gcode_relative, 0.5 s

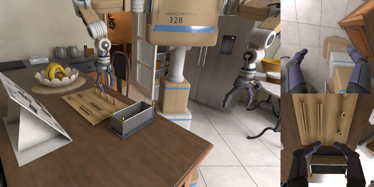R 224 -451 140, 0 1 -100, -68 73 1, 34, tips 0 -25 146, 0 25 146. L 398 203 131, 0 0 -100, 13 -99 0, 113, tips 0 65 146, 0 -65 147. Base. Camera 1036 -315 481, -91 6 -42, 6 100 3

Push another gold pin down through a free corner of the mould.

T1 G91 G1 X-111.6 Y-43.3 Z0.6 A-0.6 B-0.2 C0.0 S33.7
T2 G91 G1 X0.0 Y0.0 Z0.0 A0.0 B0.0 C0.0 S112.5
